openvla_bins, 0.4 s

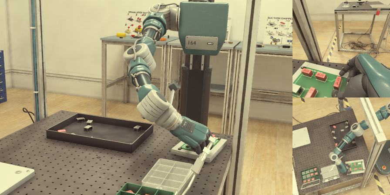R 171 150 1118, 28 63 72, 88 14 -46, 21, tips 15 22 124, 15 72 126, 6 43 74, -10 40 65, -21 39 60. Base. Camera 1205, 3 -97 -26

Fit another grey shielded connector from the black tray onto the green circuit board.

119 108 128 123 117 126 69 128 125 128 128 130 128 128 128 128 128 128 128 128 128 128 128 128 128
